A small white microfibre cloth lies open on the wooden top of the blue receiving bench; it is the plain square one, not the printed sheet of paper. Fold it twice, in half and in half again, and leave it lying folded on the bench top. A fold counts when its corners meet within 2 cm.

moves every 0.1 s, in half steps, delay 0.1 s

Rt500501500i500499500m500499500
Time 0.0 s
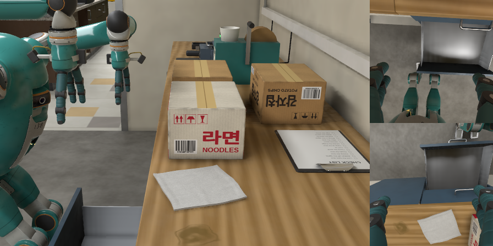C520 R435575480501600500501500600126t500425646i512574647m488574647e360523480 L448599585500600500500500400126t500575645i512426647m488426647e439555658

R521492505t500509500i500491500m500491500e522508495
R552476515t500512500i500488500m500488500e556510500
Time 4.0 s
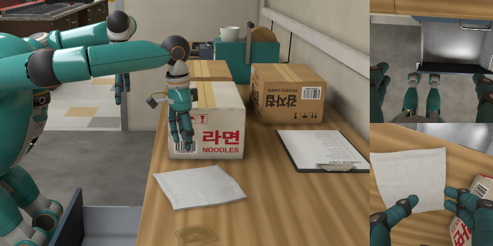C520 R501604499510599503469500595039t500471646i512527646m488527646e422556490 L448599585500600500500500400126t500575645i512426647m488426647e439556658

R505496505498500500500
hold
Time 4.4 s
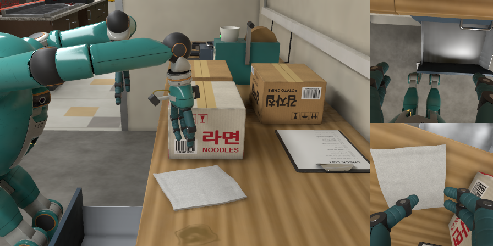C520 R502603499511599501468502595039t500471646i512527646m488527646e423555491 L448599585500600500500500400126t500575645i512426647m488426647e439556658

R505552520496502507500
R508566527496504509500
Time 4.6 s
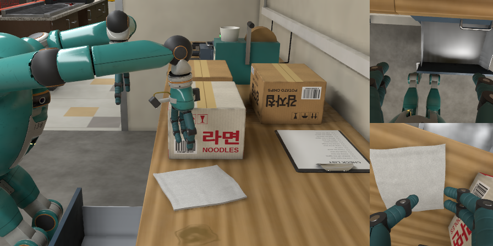C520 R503608502508600500469503595039t500471646i512527646m488527646e424557493 L448599585500600500500500400126t500575645i512426647m488426647e439556658

R508564527496504507500e519520521
R506562526496502507500
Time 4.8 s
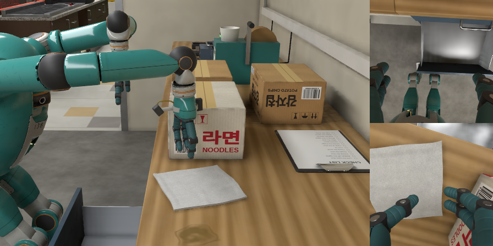C520 R503615504505600498470503595039t500471646i512527646m488527646e427560495 L448599585500600500500500400126t500575645i512426647m488426647e439556658

R506558524496502507500
R504548516
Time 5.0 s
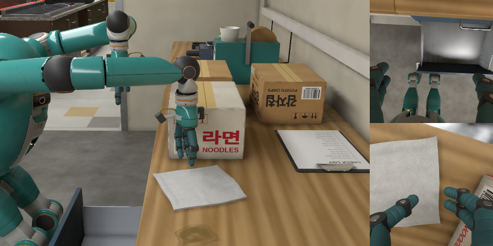C520 R504622507502600496471504596039t500471646i512527646m488527646e429562498 L448599585500600500500500400126t500575645i512426647m488426647e439556658

R503532505
R498524500
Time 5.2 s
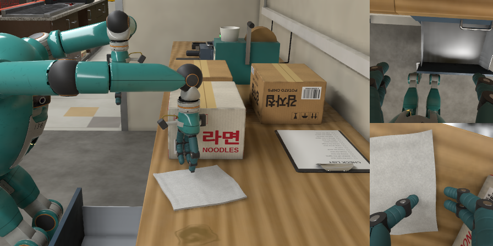C520 R504625508501600496471504596039t500471646i512527646m488527646e430563499 L448599585500600500500500400126t500575645i512426647m488426647e440556658

R498520500500500500500
R500512500
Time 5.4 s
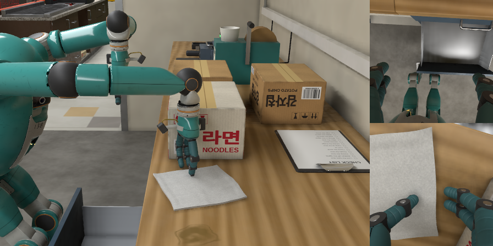C520 R504627508502600496471504596040t500471646i512527646m488527646e430565498 L448599585500600500500500400126t500575645i512426647m488426647e439556658

hold
Ri500501501m500501501
hold
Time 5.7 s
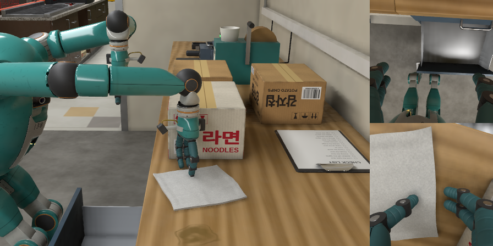C520 R504627508502600496471504596039t500471646i512527646m488527646e430565498 L448599585500600500500500400126t500575645i512426647m488426647e439556658

Rt500505500i500497501m500497501
Ri500496501m500496501
Rt500505500i500496500m500496500
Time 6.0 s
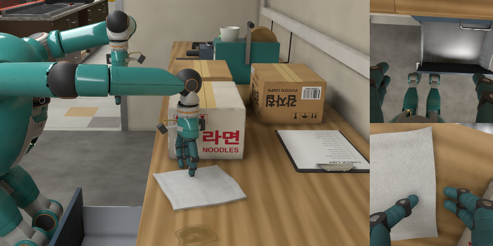C520 R504627508502600497471504596039t500471646i512527646m488527646e430565498 L448599585500600500500500400126t500575645i512426647m488426647e440556658

Rt500505500i500495500m500495500
Rt500505500i500495500m500495500
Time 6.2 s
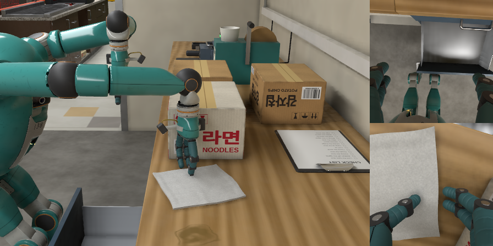C520 R504627508502600497471504596033t500475646i512525647m488525647e430565498 L448599585500600500500500400126t500575645i512426647m488426647e440556658

Rt500505500i500495500m500495500
Rt500506500i500495500m500495500
